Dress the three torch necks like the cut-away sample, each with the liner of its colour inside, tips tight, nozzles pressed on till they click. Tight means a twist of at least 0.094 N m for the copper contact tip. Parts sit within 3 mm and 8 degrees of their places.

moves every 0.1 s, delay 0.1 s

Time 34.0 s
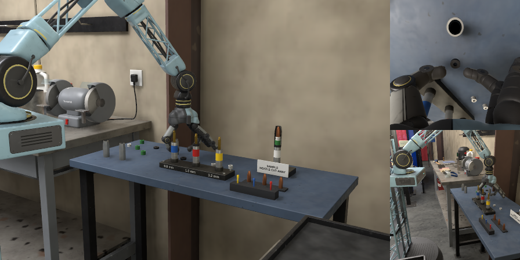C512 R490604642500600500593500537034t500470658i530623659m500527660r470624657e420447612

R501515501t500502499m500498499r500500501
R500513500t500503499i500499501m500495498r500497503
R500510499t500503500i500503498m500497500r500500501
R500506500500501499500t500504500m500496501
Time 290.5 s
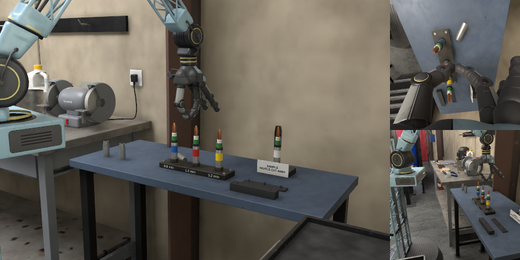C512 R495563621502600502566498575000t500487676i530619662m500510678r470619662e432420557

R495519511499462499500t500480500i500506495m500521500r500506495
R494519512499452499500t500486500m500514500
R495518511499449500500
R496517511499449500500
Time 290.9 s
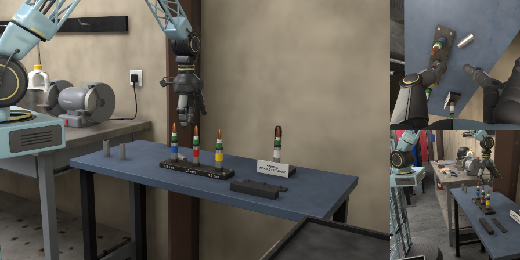C512 R493571626502600500511499599038t500468676i530624657m500529678r470623659e440425557

R496517510499450500500t500499500
R495516509500449500500
R496515509500449500500e525517490
R496516509500449500500e525519490
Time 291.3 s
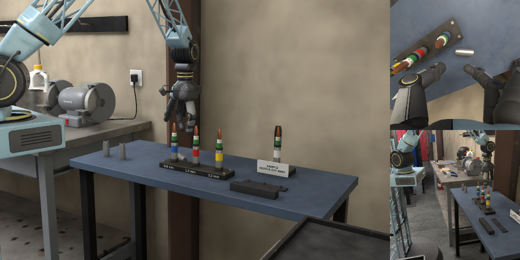C512 R491577629501600500443501582039t500467676i530625657m500530678r470623658e449431554

R496517509499450500500e525521492
R496518509500450500500
R496518510500449500500
R496520510500453500500
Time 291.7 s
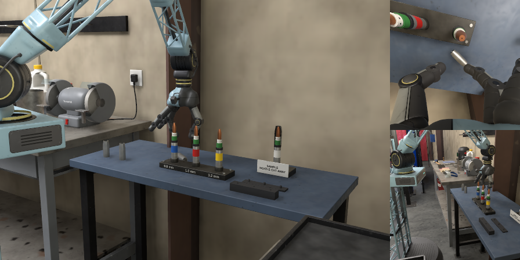C512 R490584633501600500403501525039t500467676i530625657m500530678r470623658e460440551

R496522510500458500500
R497522507500471500500
R498518503
R498512500500497500500
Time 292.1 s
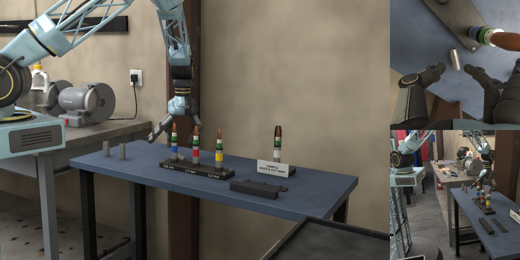C512 R489593636500600499402500482039t500467676i530625657m500530678r470623658e466449552

hold
R500501499
hold
hold
R500508500
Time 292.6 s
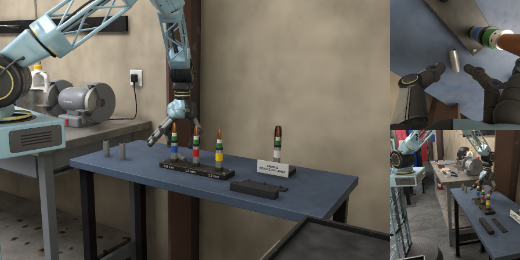C512 R489594636500600499402500482039t500467676i530625657m500530678r470623658e467449553

R501516501
R500521501
R500519501t500502500m500499500
R500516499501501500500m500497500
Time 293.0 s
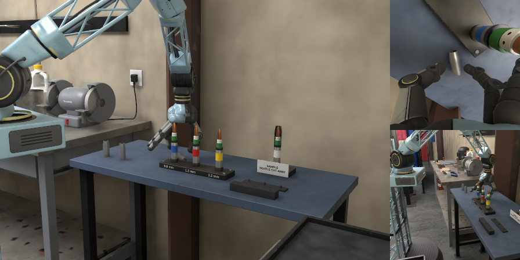C512 R489600636500600499402500482039t500467676i530625657m500530678r470623658e469453555

R500513500t500507498i500496504m500489497r500499501
R500509500t500502500i500500499m500498500r500502498
R500505500t500504501i500501499m500498501r500502498
R500503500t500503501m500498502
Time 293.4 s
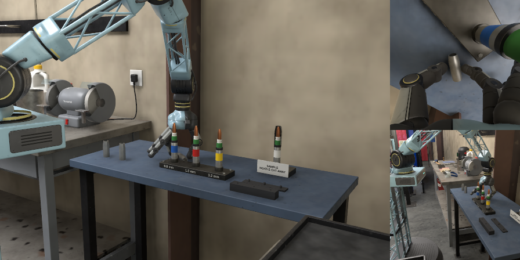C512 R489605636500600500401500483029t500471675i530623659m500524677r470623659e470455557

Rt500504500
Rt500505500m500495500
Rt500505500m500500499
Rt500503499i500499501m500493498r500502498
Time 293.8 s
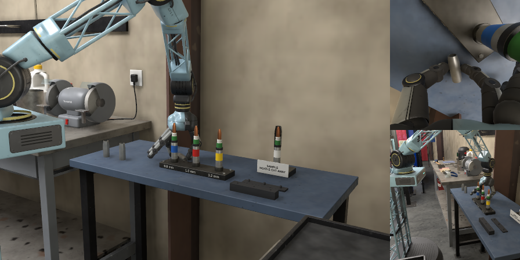C512 R489606636500600500401500483024t500475676i530625657m500522679r470622659e470455557

Rt500510496i500494505m500482493r500499501
Rt500516493i500493506m500472488r500495504
R500497500t500518492i500492506m500471487r500492506
R500492500t500518493i500492506r500491507
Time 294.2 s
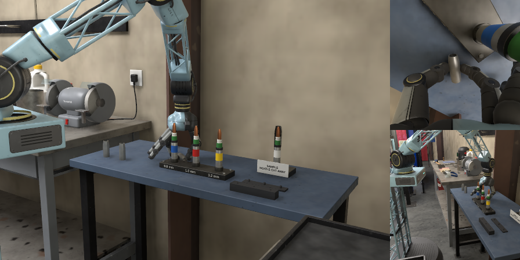C512 R489606636500600500401500483020t500477675i530619662m500520677r470619662e470455557

R500484500498499499500i500492506r500492506
R499478500495498496500i500492505r500492505
R498472501490496492500i500492505r500494504e479480518
R497466501483493488500i500492505r500495503
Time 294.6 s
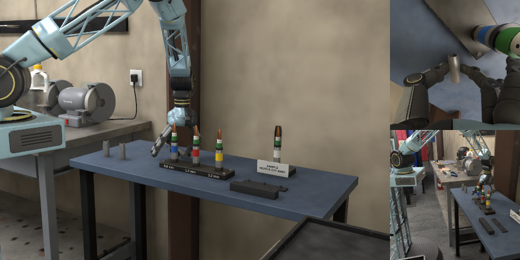C512 R489598636505600494402504480019t500477675i530608669m500520677r470607670e465450559

R497463500477491485500i500492505r500494503e469482541
R496463501474491483500i500492505r500496502e469489547
R496466500472491483500t500518493i500494503r500496502
R496468498470491483500r500496502
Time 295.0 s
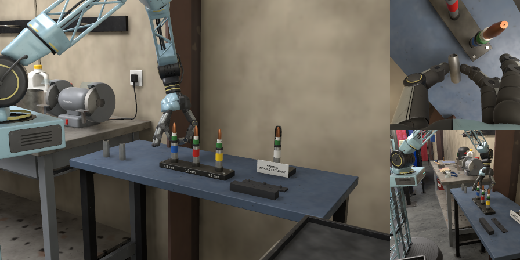C512 R488585635525592469407515467019t500477675i530600675m500520677r470602673e453444575

R495469497468491483500
R494471495468492483500i500498501r500497501
R494472493467493484500i500498501r500497501e478518549
R493472490467494485500e481521544
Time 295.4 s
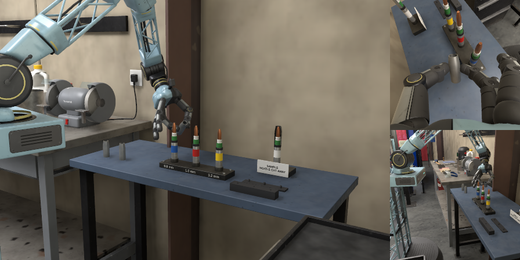C512 R487572633548565440415517450019t500477675i530596676m500520677r470598675e443447594

R492473487467495486500r500497501
R490475482468496486500
R489477479470497487500
R490481478475499490500e480512527
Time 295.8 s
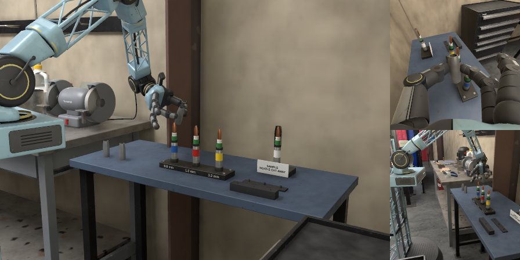C512 R484560627561525425421508439019t500477675i530595676m500520677r470594676e436454608

R491486481481500492500e478507523
R493493485487500494500e481505518
R495500490492500497500e486505514
R498507494e490506512
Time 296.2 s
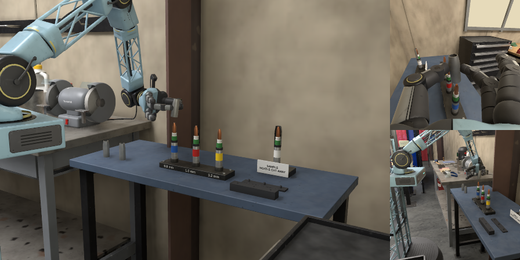C512 R481555620563501422422501437019t500477675i530595676m500520677r470594676e428456615

R499508498e492506510
R500506499
R500502500
hold
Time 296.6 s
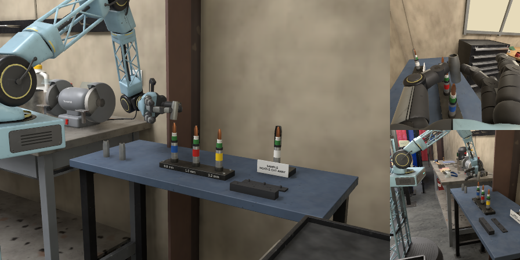C512 R480557619562500422422500438019t500477675i530595676m500520677r470594676e426457617

hold
R500500500501498498500
R499501499504495496500e485494505
R498502499506491494500e473491509
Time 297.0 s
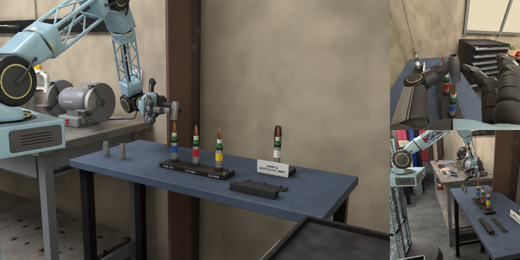C512 R480558619564500423423502436019t500477675i530595676m500520677r470594676e424457618

R496501499507490493500e467490511
R497502499506491494500e472493509
R499503499504495496500
R500505500
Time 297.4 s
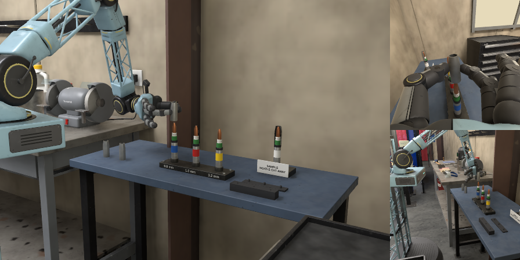C512 R479559619573500432433514428019t500477675i530595676m500520677r470594676e414454621

R501505500
R500505500
R499505500
R500506500
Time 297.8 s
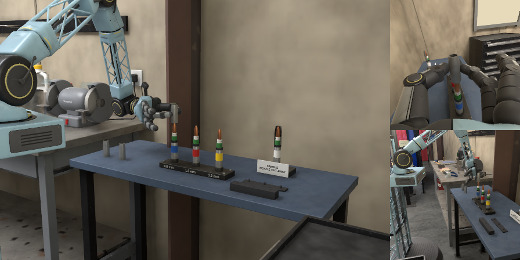C512 R480561619573500432432515428019t500477675i530595676m500520677r470594676e414456622

R500506499
R500505499
R500505500i500499500m500473489
R500505500
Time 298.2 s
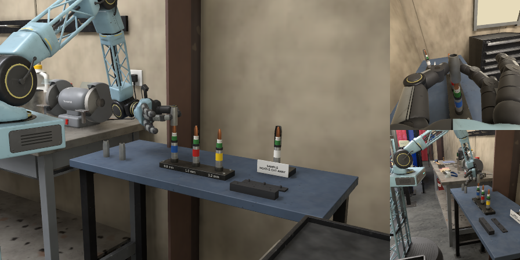C512 R480563619573500432432515428019t500477675i530595677m500520677r470594676e415458623

R500506500
R500506499
R500506500
R500505500
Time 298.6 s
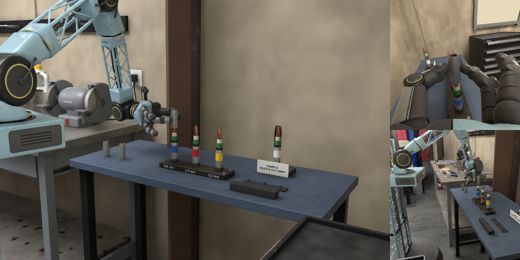C512 R480565619573500432432515428019t500477675i530594676m500520678r470594676e415459625

R500505500
R500505500
R500505500
R500505500
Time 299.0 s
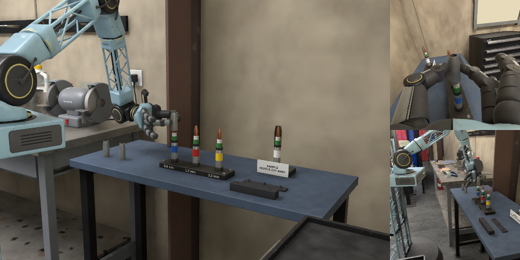C512 R480568619573500432432515428019t500477675i530594676m500520678r470594676e416461626

R500505500
R500506500
R500505500
R500505499
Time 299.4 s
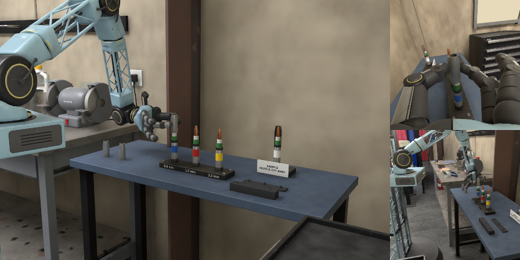C512 R480570619573500432432515428019t500477675i530594676m500520678r470594676e416463627

R500505499
R500506500t500511496m500483494
R500506500t500502499m500497499
R500499500t500499500m500501500
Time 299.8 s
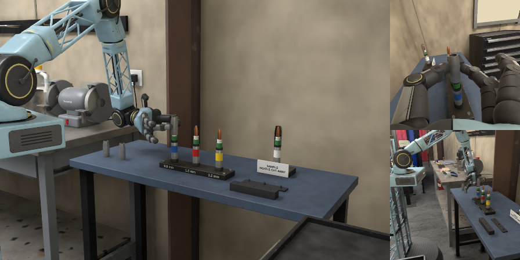C512 R480572619573500432432515428021t500476675i530594676m500520678r470594676e416465628

hold
Rt500499500
Rm500500499
Rt500496500m500504500
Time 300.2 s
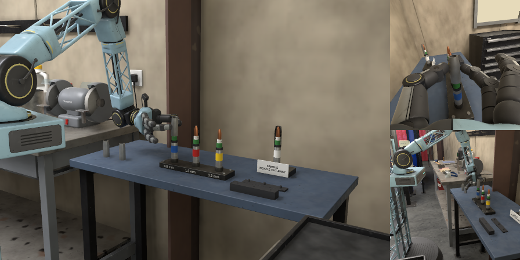C512 R480571619573500432432515428023t500475676i530594676m500522678r470594676e416464627

Rt500493500i500514493m500509500r500514493
Ri500520489m500508500r500520489
Rt500497500i500522486m500504500r500520488
Rt500499500i500515489r500516489
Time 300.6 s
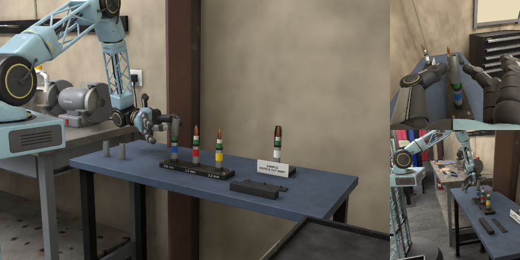C512 R480571619573500432432515428037t500469676i530610669m500529678r470610668e416464627

Ri500511492r500511491
R500499500r500507494
Ri500504497r500503497
Rr500505496
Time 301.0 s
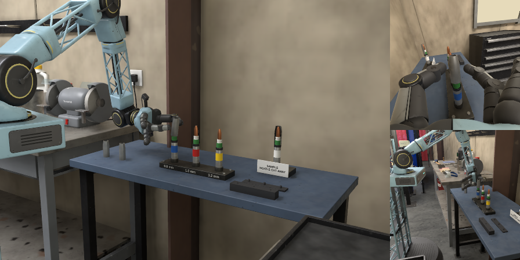C512 R480571619573500432432515428037t500469676i530623658m500530678r470621661e416464627

R500499499i500501499
Rt500499500m500501500r500503497
R500495500t500497500m500502500
R500489500
